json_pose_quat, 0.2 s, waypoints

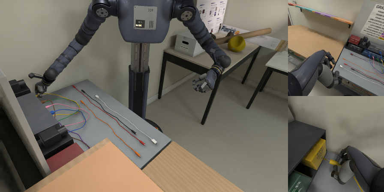R 113 -695 47, 35 -26 -90, -75 -66 -10, 4, tips 18 33 107, 18 59 108, 7 44 67, -10 41 60, -21 41 54. L 359 253 294, -12 -75 -65, -99 16 -1, 13, tips 17 -27 107, 17 -67 108, 6 -44 74, -10 -40 66, -21 -39 60. Base. Camera 1105 -101 786, -80 10 -59, 8 99 6
{"right": {"position": [0.113, -0.695, 0.047], "rotation": [0.046, 0.884, -0.411, 0.220], "gripper": 0.004, "thumb": [0.018, 0.033, 0.107], "index": [0.018, 0.059, 0.108], "middle": [0.007, 0.044, 0.067], "ring": [-0.010, 0.041, 0.060], "little": [-0.021, 0.041, 0.054]}, "left": {"position": [0.359, 0.253, 0.294], "rotation": [0.318, 0.588, -0.691, 0.274], "gripper": 0.013, "thumb": [0.017, -0.027, 0.107], "index": [0.017, -0.067, 0.108], "middle": [0.006, -0.044, 0.074], "ring": [-0.010, -0.040, 0.066], "little": [-0.021, -0.039, 0.060]}, "base": [0.000, 0.000, 0.000]}

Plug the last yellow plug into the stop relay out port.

{"right": {"position": [0.113, -0.696, 0.047], "gripper": 0.000, "thumb": [0.018, 0.035, 0.105], "index": [0.019, 0.055, 0.106], "middle": [0.007, 0.044, 0.068], "ring": [-0.010, 0.042, 0.059]}, "left": {"middle": [0.006, -0.044, 0.075], "ring": [-0.010, -0.040, 0.067]}}
